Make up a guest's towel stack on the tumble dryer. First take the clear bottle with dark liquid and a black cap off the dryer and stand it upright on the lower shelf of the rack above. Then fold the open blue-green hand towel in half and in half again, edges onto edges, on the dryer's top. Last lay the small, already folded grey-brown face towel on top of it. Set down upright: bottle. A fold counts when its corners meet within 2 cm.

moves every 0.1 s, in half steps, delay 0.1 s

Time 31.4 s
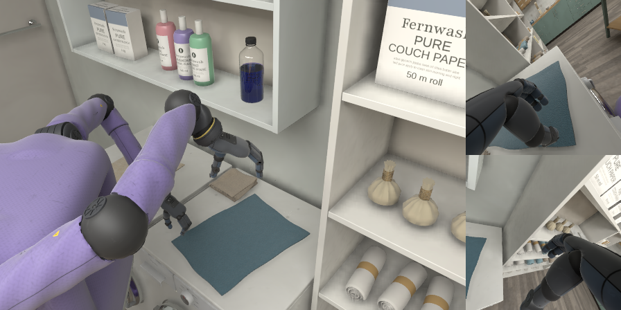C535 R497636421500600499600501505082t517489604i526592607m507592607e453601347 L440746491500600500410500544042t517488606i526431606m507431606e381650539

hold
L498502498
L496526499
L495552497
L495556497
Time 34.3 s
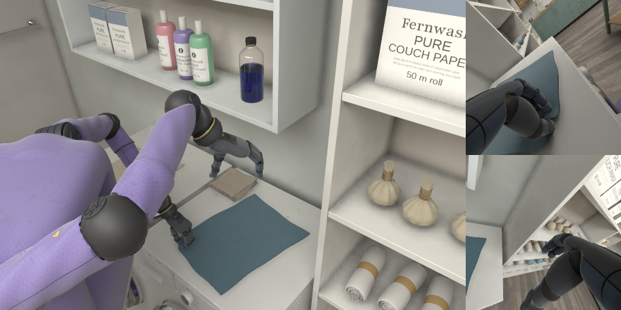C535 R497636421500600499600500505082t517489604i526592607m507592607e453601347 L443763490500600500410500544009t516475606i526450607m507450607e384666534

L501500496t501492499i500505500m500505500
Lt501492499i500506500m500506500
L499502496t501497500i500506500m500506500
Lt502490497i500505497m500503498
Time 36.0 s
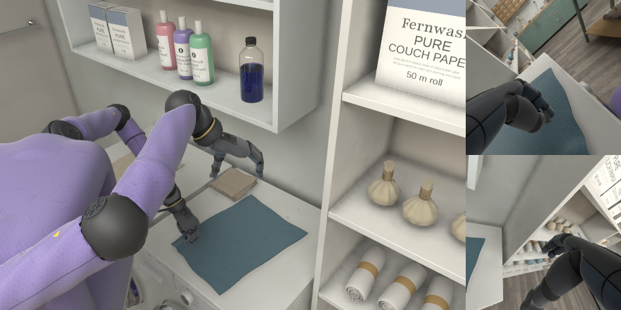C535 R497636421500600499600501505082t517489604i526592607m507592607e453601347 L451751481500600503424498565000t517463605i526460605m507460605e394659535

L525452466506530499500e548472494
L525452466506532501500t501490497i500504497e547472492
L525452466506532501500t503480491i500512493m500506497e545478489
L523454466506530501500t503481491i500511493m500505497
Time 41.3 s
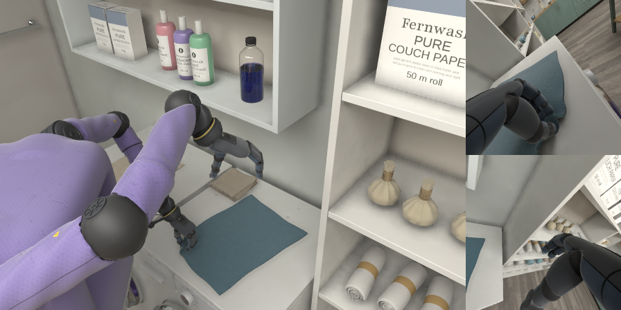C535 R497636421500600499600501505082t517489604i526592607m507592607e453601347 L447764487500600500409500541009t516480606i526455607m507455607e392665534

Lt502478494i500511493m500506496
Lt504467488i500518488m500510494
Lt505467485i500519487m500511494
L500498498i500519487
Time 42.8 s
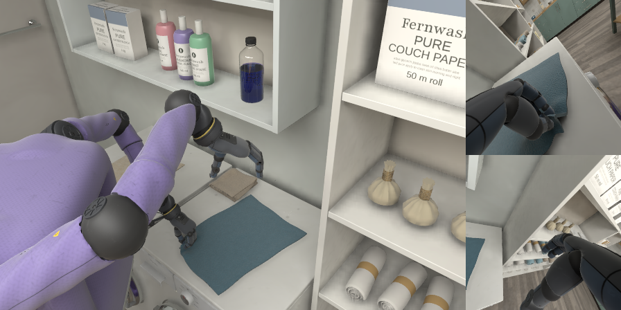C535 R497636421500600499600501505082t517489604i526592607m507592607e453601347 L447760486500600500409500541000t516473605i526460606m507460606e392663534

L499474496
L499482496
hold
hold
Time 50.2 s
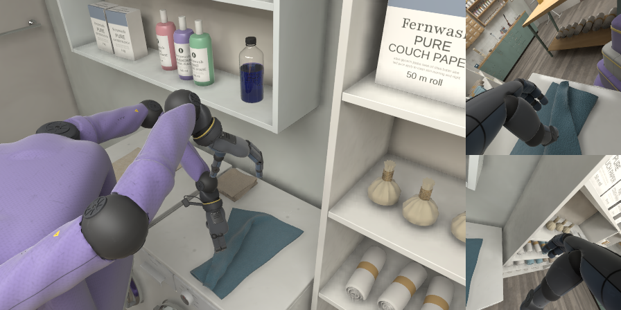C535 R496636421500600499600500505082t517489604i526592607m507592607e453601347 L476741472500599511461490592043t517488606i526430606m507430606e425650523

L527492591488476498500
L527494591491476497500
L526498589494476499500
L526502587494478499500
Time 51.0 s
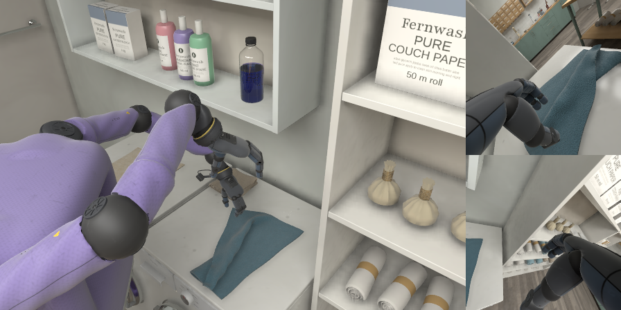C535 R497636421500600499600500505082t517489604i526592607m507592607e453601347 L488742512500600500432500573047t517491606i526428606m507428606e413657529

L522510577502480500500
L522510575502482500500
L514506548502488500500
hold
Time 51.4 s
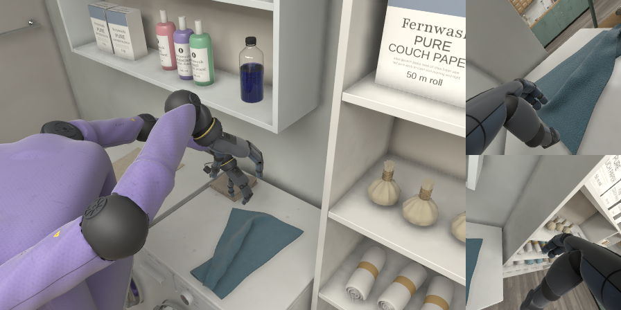C535 R497636421500600499600500505082t517489604i526592607m507592607e453601347 L494745529500600499422500563047t517491606i526428606m507428606e419663524

L498496500
hold
hold
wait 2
L497494496
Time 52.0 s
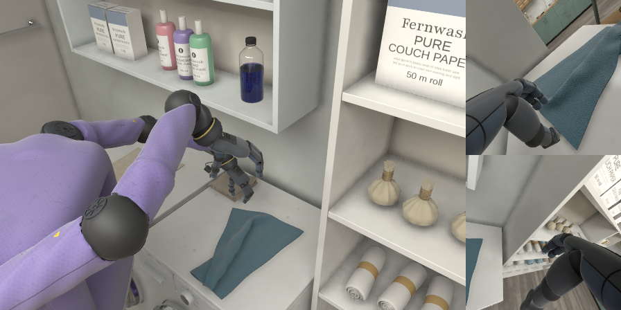C535 R497636421500600499600500505082t517489604i526592607m507592607e453601347 L494745530500600500422500562047t517491606i526428606m507428606e420664523

hold
L495494497
hold
L497496496
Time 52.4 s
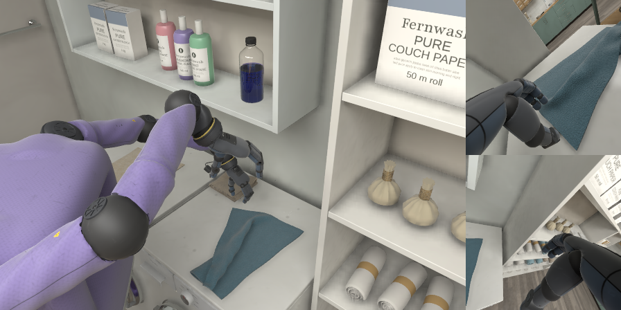C535 R497636421500600499600501505082t517489604i526592607m507592607e453601347 L494745530500600500422500562047t517491606i526428606m507428606e419664523

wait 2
R497500496
R497506496e502508502 L497494496e498508500
R497510496e502514502 Le495510505
R497514496e502518502 Le495508509
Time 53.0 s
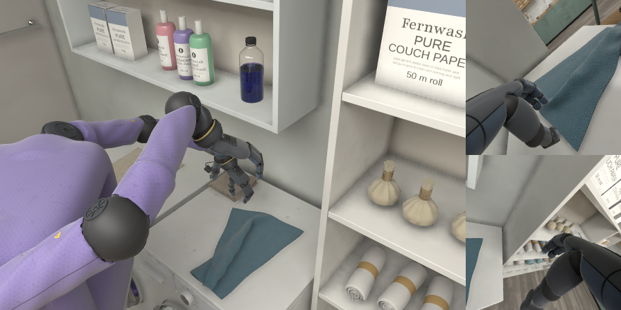C535 R497637421500600499600501505082t517489604i526592607m507592607e453602346 L494745529500600500422500562047t517491606i526428606m507428606e419664523

R498516498e502522502 Le496506511
R497520496e502524502 L498494498e496508511
R497522496e502528502 Le494508511
R497526496e504532501 Le494510513
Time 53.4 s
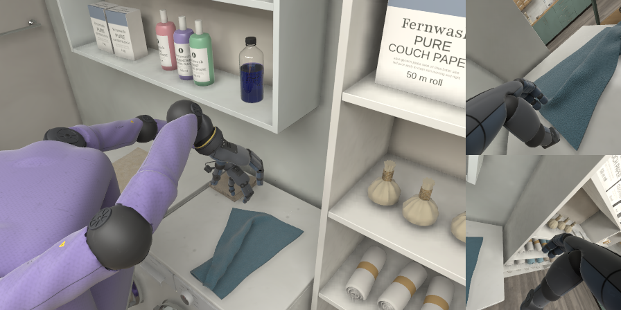C535 R497642421500600499600501505082t517489604i526592607m507592607e454606346 L494745530500600500422500562047t517491606i526428606m507428606e417666526

R497530496e504534501 Le492512513
R497532496e504536501 Le492514513
R498534498e506540501 L497494496e492516511
R498536498e508540501 Le492518511
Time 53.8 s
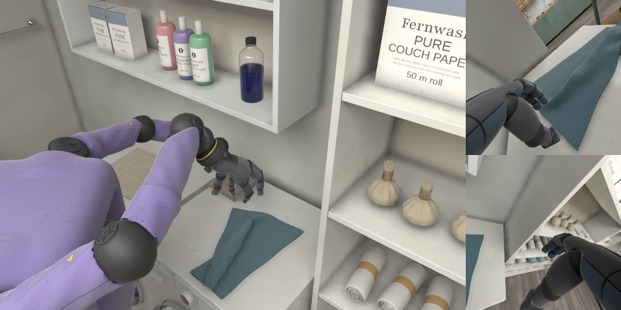C535 R497649421500600499600501505082t517489604i526592607m507592607e454613346 L494745530500600500421500562047t517491606i526428606m507428606e414668530

R497538496e508540501 L498494498e494518511
R497540496e508542499 Le494520511
R497542496e508542501 Le493522509
R498542498e508540501 Le493522509
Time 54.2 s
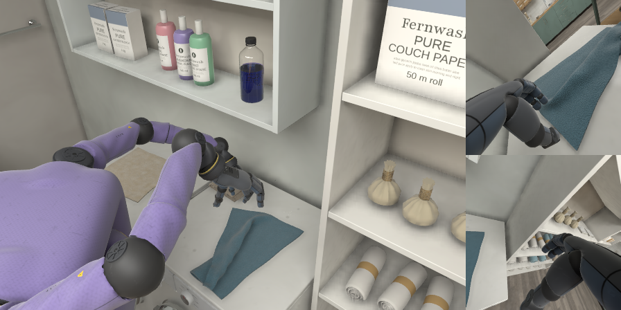C535 R497659421500600499600501505082t517489604i526592607m507592607e456622346 L494745530500600500421500562047t517491606i526428606m507428606e412671533

R498540498e508540501 Le493522509
R495538497e508542501 Le493524509
R495538497e510544500 Le493526507
R497536496e508540501 Le495526507
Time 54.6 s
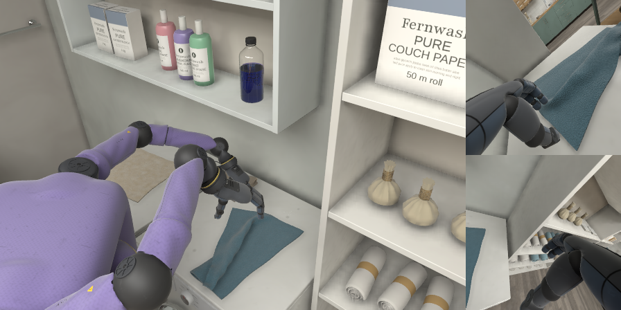C535 R497668421500600499600500505082t517489604i526592607m507592607e458631345 L494745530500600500421500562047t517491606i526428606m507428606e409676535

R498534498e508540501 Le495526507
R498536498e510542500 Le495528507
R498534498e510540500 Le497528505
R497532496e510538500 Le497528505
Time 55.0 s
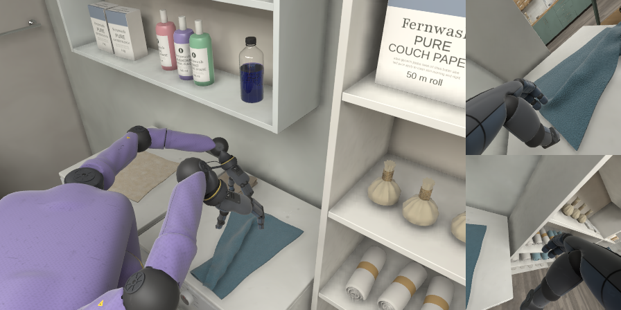C535 R497677421500600499600500505082t517489604i526592607m507592607e460640345 L494745530500600500421500562047t517491606i526428606m507428606e407682537

R495530497e508536501 Le499528504
R495528497e508536501 Le499530504
R497522496e508532501 L498498498e501526504
R497520496e508526501 Le500520502
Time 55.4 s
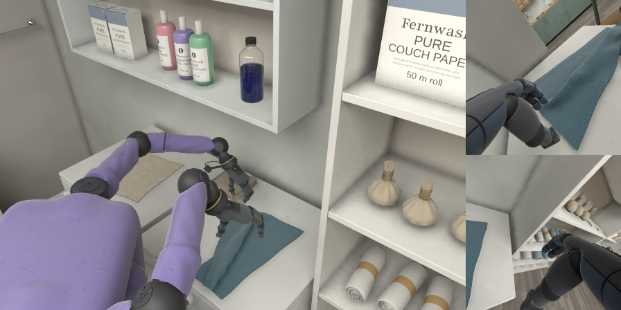C535 R497684421500600499600500505082t517489604i526592607m507592607e461647345 L494745530500600500421500562047t517491606i526428606m507428606e406688538

R498516498e506520501 Le502516502
R498512498e504516501
R497508496e504514501 L497498496
R495504497
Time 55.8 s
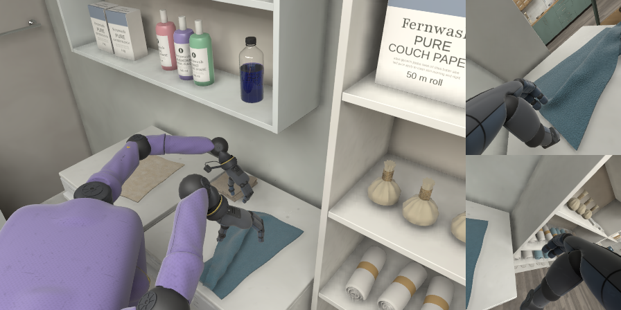C535 R497688421500600499600500505082t517489604i526592607m507592607e463652345 L494745530500600500421500562047t517491606i526428606m507428606e405692539

hold
hold
hold
hold
L500532500
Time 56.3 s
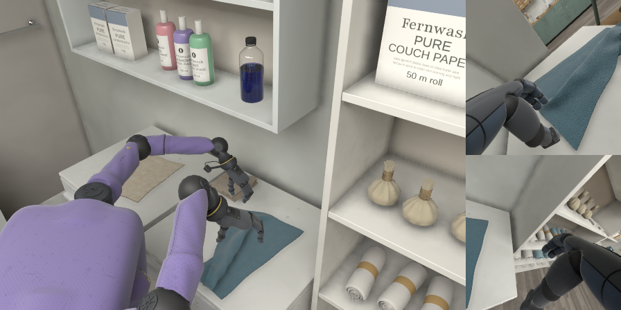C535 R496688421500600499600500505082t517489604i526592607m507592607e463652344 L494745530500600500421500562047t517491606i526428606m507428606e405692539

L498562502500502498500
L498562502
L498550500500500500500
L498538498
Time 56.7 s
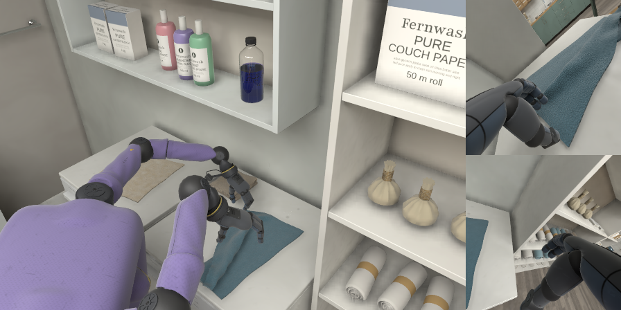C535 R497688421500600499600500505082t517489604i526592607m507592607e463653345 L494757530500600500422500562047t517491606i526428606m507428606e407695538

L498528498500500500500
L498524498
L500520498
L500510498
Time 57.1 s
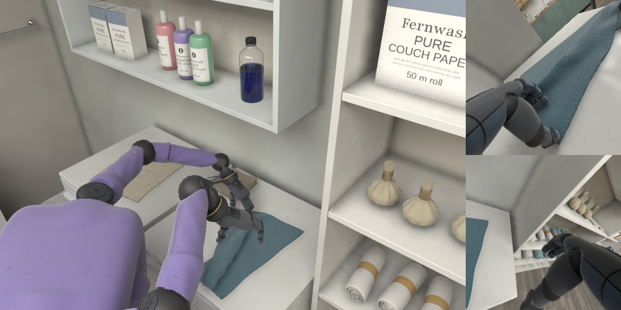C535 R496688421500600499600500505082t517489604i526592607m507592607e463653345 L494764530500600500422500562047t517491606i526428606m507428606e408697538

hold
L496506499
hold
Lt500495500i500505501m500505501
L499504496
Li500505500m500505500
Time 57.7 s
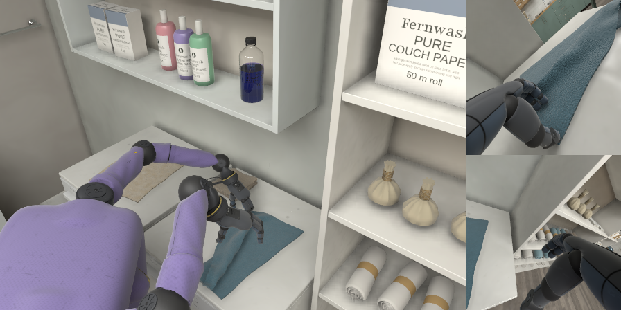C535 R496688421500600499600500505082t517489604i526592607m507592607e463653345 L494764530500600500422501562046t517491606i526430606m507430606e409697537

L499504496t500495500i500505500m500505500
L499504496i500505500m500505500
L501504494i500505500m500505500
Lt500496500i500505500m500505500
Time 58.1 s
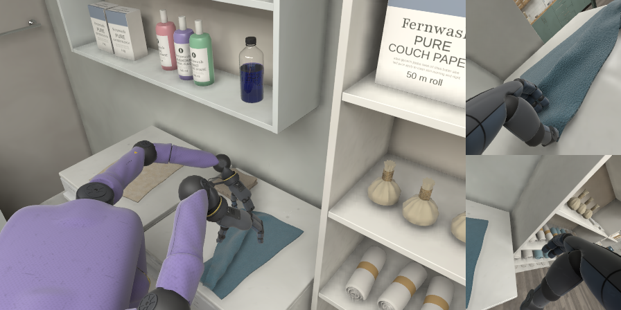C535 R496688421500600499600501505082t517489604i526592607m507592607e463653345 L495764530501600499422501562037t517488606i526435607m507435607e410698537

L499504496t500495500i500505500m500505500
L501504494t500495500i500505500m500505500
L501504494t500495500i500505500m500505500
L499504494t500494500i500505500m500505500
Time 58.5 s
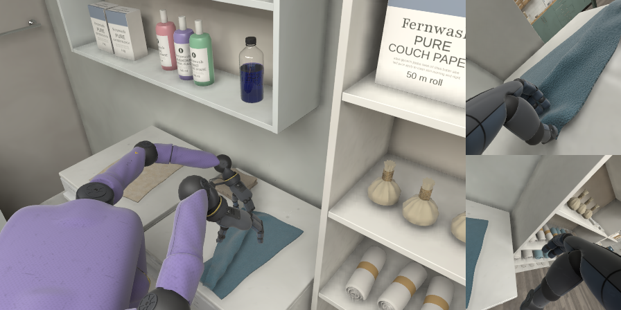C535 R496688421500600499600500505082t517489604i526592607m507592607e463653345 L496764529501600500422501562028t516485606i526441606m507441606e411698537

L499504494t500494499i500505500m500505500
L501504494t500493499i500505500m500505500
Lt501494499i500505500m500505500
L499504496i500504500m500504500
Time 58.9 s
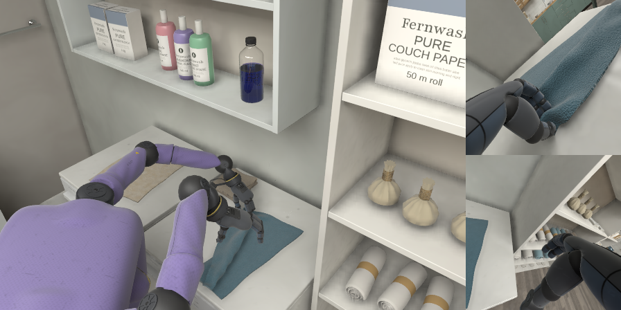C535 R496688421500600499600500505082t517489604i526592607m507592607e463653345 L497764528501600500422501562017t516479605i526447606m507447606e411698537

L499504496t500496500i500504500m500504500
L499504496i500504500m500504500
L499504496t500496501i500504501m500504501
L501504494t500496500i500504500m500504500
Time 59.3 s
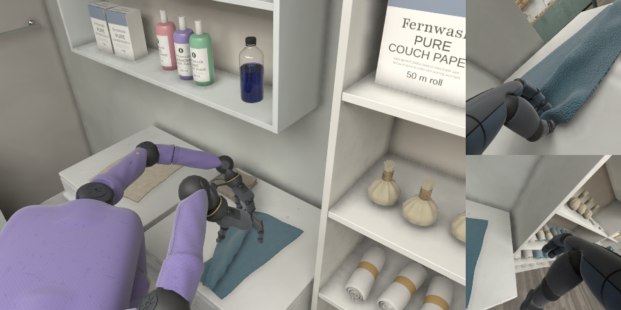C535 R496688421500600499600500505082t517489604i526592607m507592607e463653345 L498764527501600499422501562009t517475605i526451606m507451606e412698536

Lt500494500i500504500m500504500
L499504496t500493499i500505500m500505500
L499504496t500497499
Li500505500m500503500
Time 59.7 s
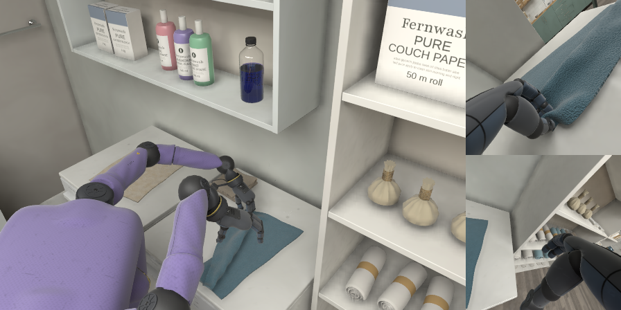C535 R496688421500600499600500505082t517489604i526592607m507592607e463653345 L499764527501600500422501562004t517475606i526455607m507455607e413698536

Lt501489498i500504498m500502499
Lt502475492i500511493m500506496
L496502499t504464485i500518488m500510494
L499490496t504463482i500521486m500512493
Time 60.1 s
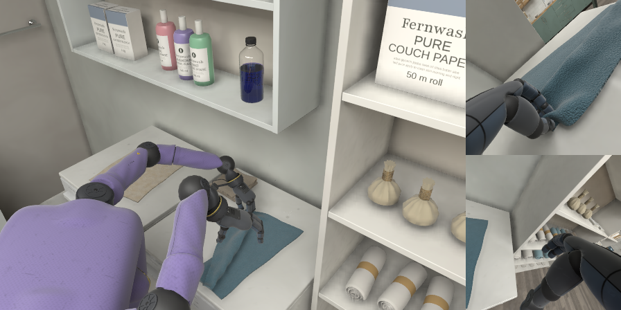C535 R496688421500600499600500505082t517489604i526592607m507592607e463653345 L499764527500600500422501562002t517474606i526456606m507456606e413698536

L503476493
L509460491502498500500
L514450488504494499500
L527442481506490499500
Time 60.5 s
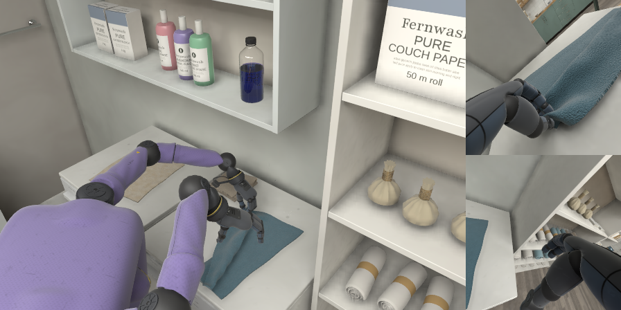C535 R497688421500600499600501505082t517489604i526592607m507592607e463653345 L501758526500600501421500561001t517472606i526456606m507456606e413697536

L539438476508488501500e531478491
L542438473508488501500m500513493e537474488
L542438473510488500500
L542438473510486500500
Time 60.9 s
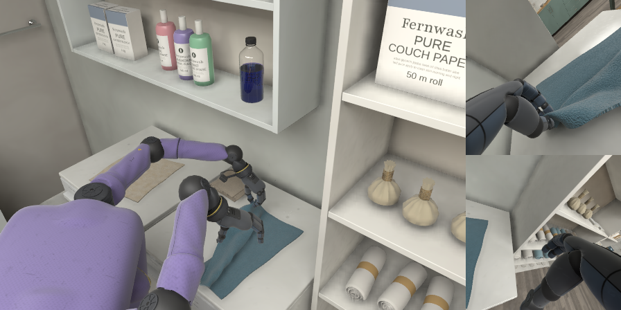C535 R497688421500600499600501505082t517489604i526592607m507592607e463653344 L510745521500600506416496554001t517472606i526456606m507456607e418692535

L540442473508488501500
L524462484506492499500
Lt505465482
hold
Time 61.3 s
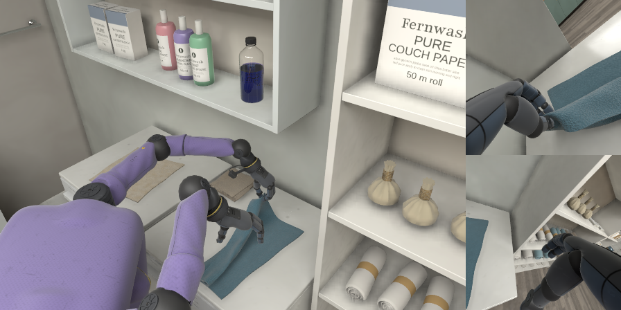C535 R497688421500600499600500505082t517489604i526592607m507592607e463653345 L517736517499599512412493547001t517472606i526456606m507456606e425688532

hold
hold
hold
L514514488502498502500
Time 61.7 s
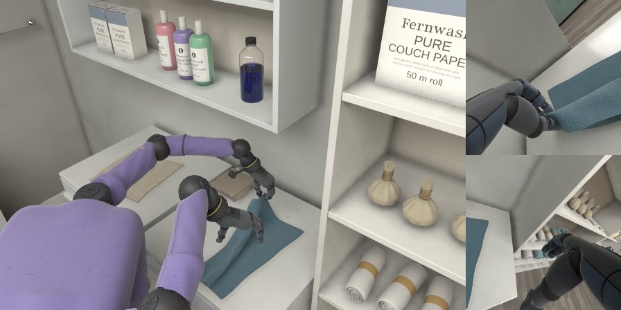C535 R496688421500600499600500505082t517489604i526592607m507592607e463653345 L517736517499599512412494547001t517472606i526456606m507456606e424688532

L531530481505496503500
L541534477507494505500
L539534480507494503500
L535532478507494503500
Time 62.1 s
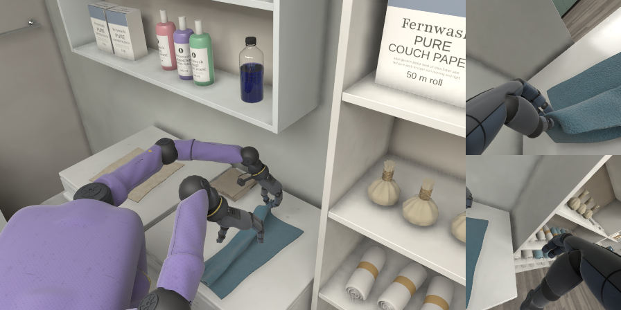C535 R497688421500600499600501505082t517489604i526592607m507592607e463653345 L524743514496599515411489543000t516472606i526456606m507456606e432690528

L533532479505494503500
L533532479505494503500
L533532479507494505500
L531530481507496505500
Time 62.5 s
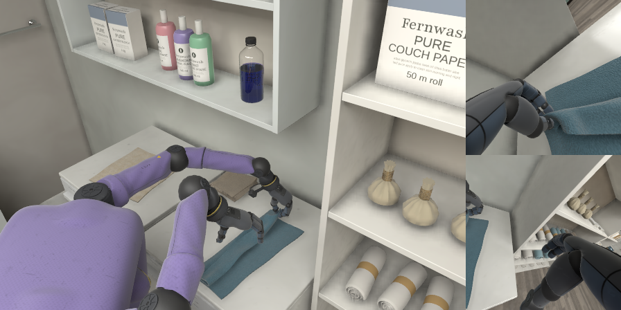C535 R496688421500600499600500505082t517489604i526592607m507592607e463653345 L532751510492598519409485539000t516472606i526456606m507456606e441693520

L529528481505496503500
L529530479505496503500
L527526481505496503500
L516514487
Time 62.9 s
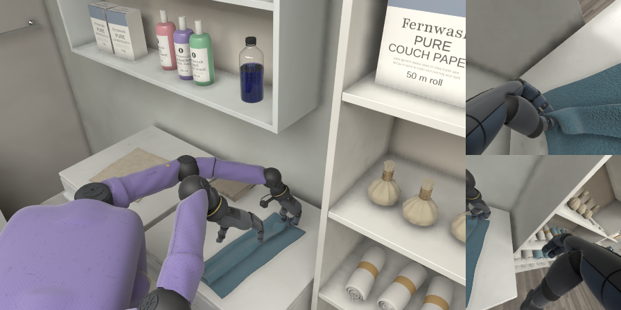C535 R496688421500600499600500505082t517489604i526592607m507592607e463653345 L539758506488597522409480536000t516472606i526456606m507456606e450697510

L503502493502498500500
hold
hold
hold
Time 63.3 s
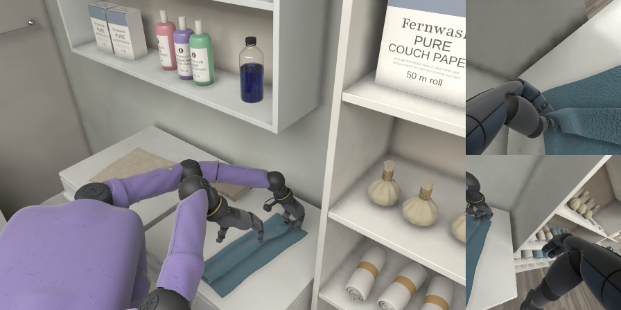C535 R496688421500600499600500505082t517489604i526592607m507592607e463653345 L541760505487596523408480534000t516472606i526456606m507456606e453698506

hold
Lt504469486i500517489m500509495
Lt502488496i500500497m500494500
Lt500512500i500480500m500482500
Lt500521500i500476500m500472500
Lt501525499i500473499m500473499
Lt500515500i500484500m500485500
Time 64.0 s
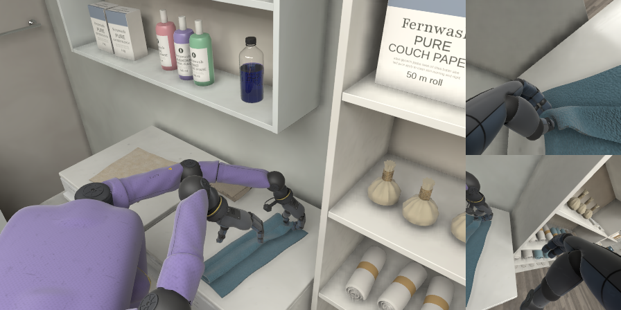C535 R496688421500600499600500505082t517489604i526592607m507592607e463653345 L541760505487596523408480534022t516479606i526441607m507441607e453698506

Lt500505499i500494500m500494500
hold
Li500501500m500501500
hold
hold
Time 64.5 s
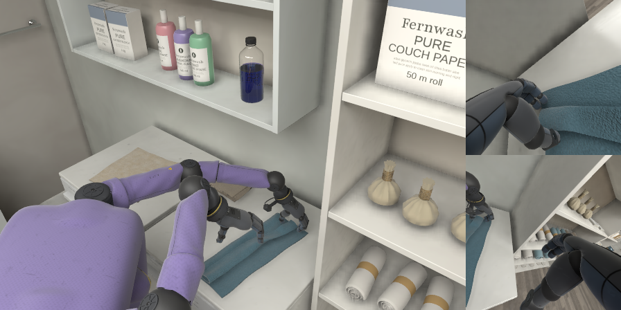C535 R496688421500600499600500505082t517489604i526592607m507592607e463653345 L541760506487596523408480534050t517492605i526427606m507427606e453698506

hold
hold
L496496499
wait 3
L492466501498502498500e495482507
L488436504495506495500e487468522
L486424504495506493500
L488432504495506495500
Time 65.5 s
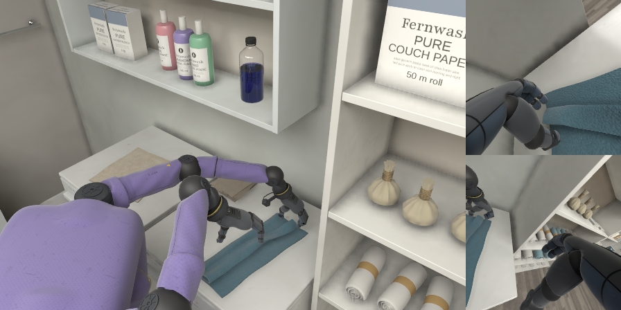C535 R497688421500600499600500505082t517489604i526592607m507592607e463652345 L540753506489597521409482536050t517492605i526427606m507427606e451694509

L494458501
hold
L497496496
hold
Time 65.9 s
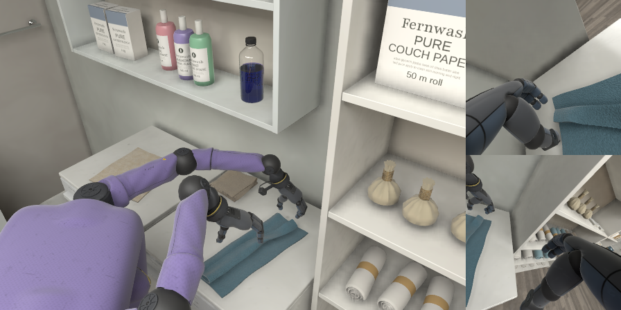C535 R496688421500600499600500505082t517489604i526592607m507592607e463652345 L539744507492598519409485539050t517492605i526427606m507427606e449691512

L494498499500500498500t500493500i500506500m500506500
L483508507496502490500t500487500i500512500m500512500
L472518517493506481500i500512500m500512500
L467522521493508479500t500489500i500512500m500512500
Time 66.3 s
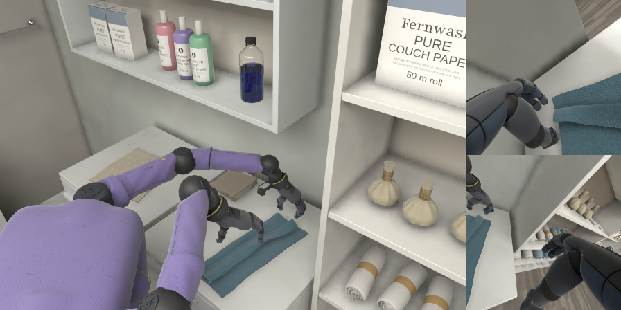C535 R497688421499600499600501505082t517489604i526592607m507592607e463652345 L538745508495598518409488540040t517488605i526432607m507432607e446691515

L470524517493506481500t500491500i500512500m500512500
L479526509496506486500t500491500i500505500m500505500
L485530504499506492500t500498500i500505500m500505500
L492532501499504494500t500498500
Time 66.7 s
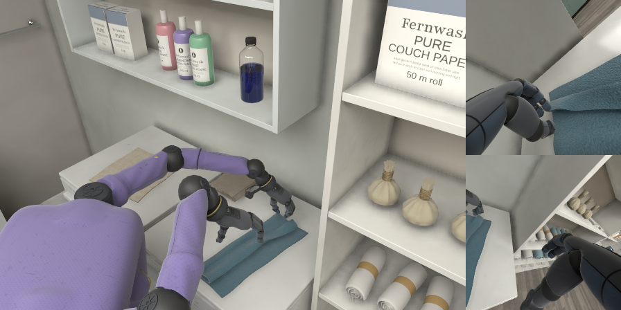C535 R496688421500600499600500505082t517489604i526592607m507592607e463652345 L533752512510599514411502545014t517476605i526446607m507446607e436696524

L496532499500502498500t500499499i500503499
L501526492500504500500t501488496i500508496m500505498
L507520483500506500500t500497499i500503499m500501499
L512510474500506502500t501490497i500508497m500504499
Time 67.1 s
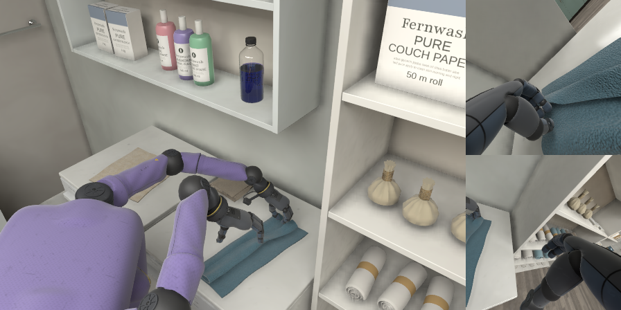C535 R496688421500600499600500505082t517489604i526592607m507592607e463652345 L532759512512598513412505548008t517472605i526449606m507449606e436700524

L515500465500506502500t502486495i500511495m500504499e529500477
L514496463502506500500t500504502i500497501m500497501
L510496462502508500500
L494498460500510502500i500494502m500494502
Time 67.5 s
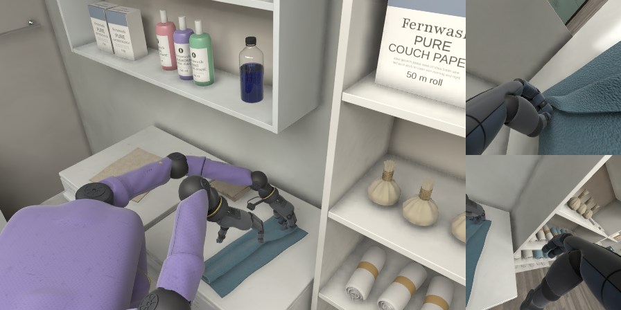C535 R497688421500600499600501505082t517489604i526592607m507592607e463653345 L536761505512599512415504552000t518463602i526454604m507454604e440700520

L475496459499512504500
L463496461499514504500i500499501
L458496464498514502500
L456496464499514504500
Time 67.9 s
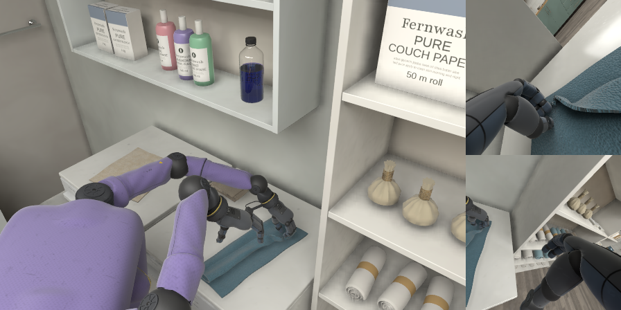C535 R496688421500600499600500505082t517489604i526592607m507592607e463653345 L532761497511599511420502560008t517471605i526448606m507448606e440700521

L456496464499514504500
L458496464499514504500
L458498464499514504500e489494508
L458498466499512504500e491492507
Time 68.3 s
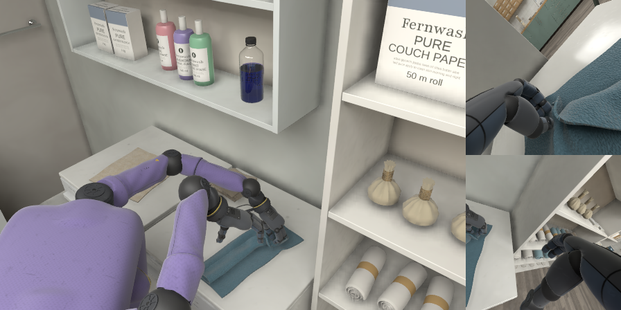C535 R496688421500600499600501505082t517489604i526592607m507592607e463653345 L523761489509599509427501568008t517472605i526448606m507448606e435700524

L458496464497512505500
L458496464497514505500
L460496468498514502500
L475496480500508502500
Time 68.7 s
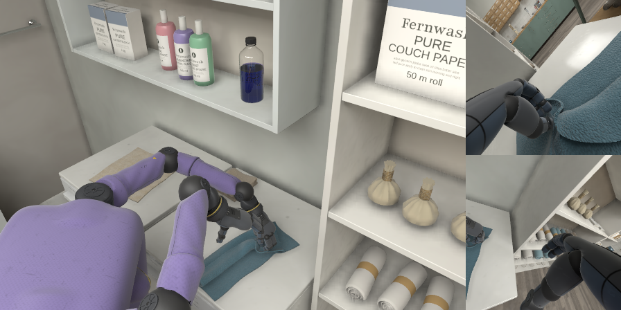C535 R496688421499600499600501505082t517489604i526592607m507592607e463653345 L514761482507600506434500575008t517472605i526448606m507448606e432698527

L491496491
hold
hold
hold
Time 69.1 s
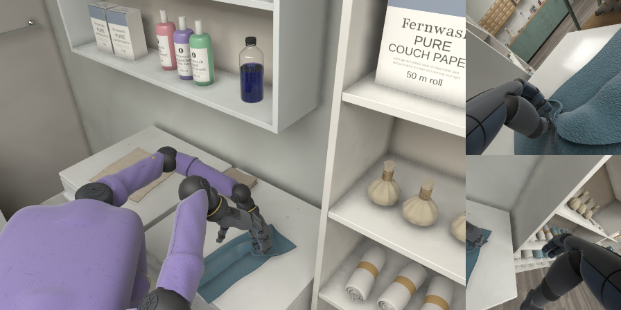C535 R497688421500600499600500505082t517489604i526592607m507592607e463653345 L511761480506600506436499577008t517472605i526448606m507448606e432698527

hold
L500498498
hold
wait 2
L512498510500496498500
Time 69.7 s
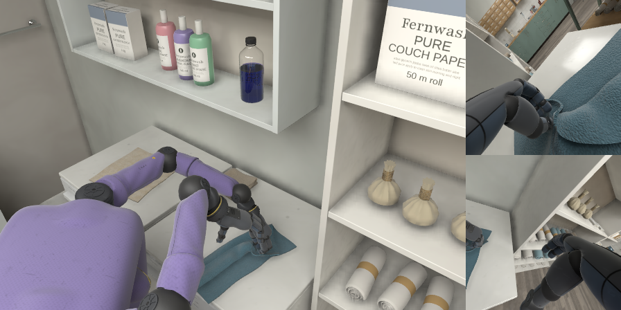C535 R496688421500600499600500505082t517489604i526592607m507592607e463653345 L511761480506600506436499577008t517472605i526448606m507448606e432698527

L526498522502492498500
L530498526502490498500
L530496524501490496500
L528496524501490496500
